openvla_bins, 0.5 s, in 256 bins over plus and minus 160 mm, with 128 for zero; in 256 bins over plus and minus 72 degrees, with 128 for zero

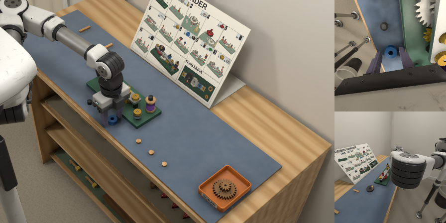R -178 20 1640, -5 69 72, 73 -46 50, 46. Base. Camera 1235, 5 -69 -72

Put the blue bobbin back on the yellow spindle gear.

129 132 131 128 128 128 113 128 128 128
